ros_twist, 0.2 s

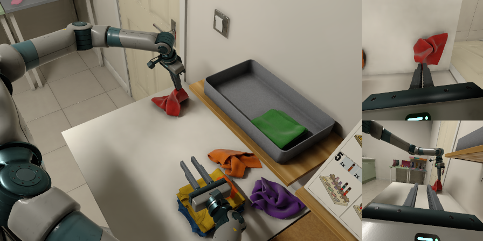R 543 -195 225, 9 100 -3, 100 -9 0, 30. L 770 232 160, 24 1 -97, -8 100 -1, 5. Base. Camera 174 -720 1115, 37 58 -73, 84 -54 0

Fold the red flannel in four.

right_twist: {linear: {x: 0.000, y: 0.000, z: 0.000}, angular: {x: 0.00, y: 0.00, z: 0.00}}
right_gripper: {position: 0.030}
left_twist: {linear: {x: -0.027, y: -0.001, z: 0.059}, angular: {x: -0.01, y: 0.02, z: 0.21}}
left_gripper: {position: 0.007}
cmd_vel: {linear: {x: 0.000, y: 0.000}, angular: {z: 0.00}}
